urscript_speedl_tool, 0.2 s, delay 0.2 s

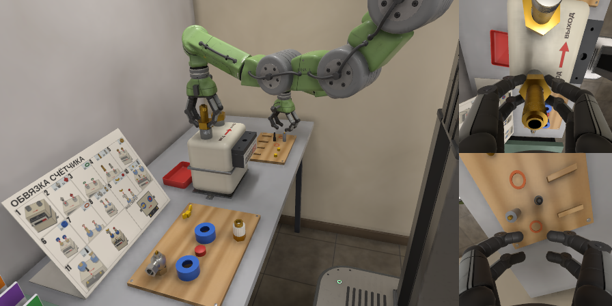R 205 625 1392, 0 100 0, -76 0 66, 33, tips 18 -25 130, 18 24 131, -18 24 130, -18 -24 131. L -108 409 1011, 1 100 -1, 96 -1 -29, 26, tips 19 20 145, 18 -22 145, -18 -22 145, -18 21 145. Base. Camera 1370, -3 46 89, 100 7 0

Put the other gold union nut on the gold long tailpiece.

speedl(in_tool([0.000, 0.000, 0.000, 0.00, 0.00, 0.00]), a=5) # right
rq_move(188) # right
set_thumb([0.000, 0.000, 0.000]) # right
set_index([0.000, 0.000, 0.000]) # right
set_middle([0.000, 0.000, 0.000]) # right
set_ring([0.000, 0.000, 0.000]) # right
speedl(in_tool([0.001, 0.001, 0.009, 0.00, 0.00, 0.00]), a=5) # left
rq_move(232) # left
set_thumb([0.000, 0.000, 0.000]) # left
set_index([0.005, 0.000, 0.000]) # left
set_middle([0.005, 0.000, 0.000]) # left
set_ring([0.005, 0.000, -0.004]) # left
set_base([0.000, 0.000, 0.00])
